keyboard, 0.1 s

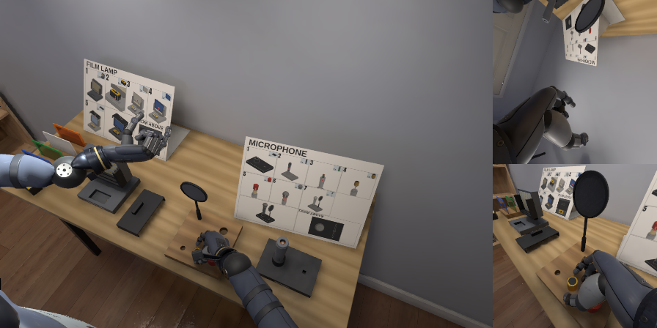R -140 923 384, -57 82 0, -1 -1 100, 27, tips 15 18 125, 15 76 126, 6 44 74, -10 40 66, -22 39 59. L -228 555 566, 39 -31 87, -89 -36 27, 39, tips 16 -10 124, 15 -84 125, 6 -43 74, -10 -40 66, -22 -40 59. Camera 1776, 1 78 62, 100 -1 0

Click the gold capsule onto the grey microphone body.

R> f1 L> x1
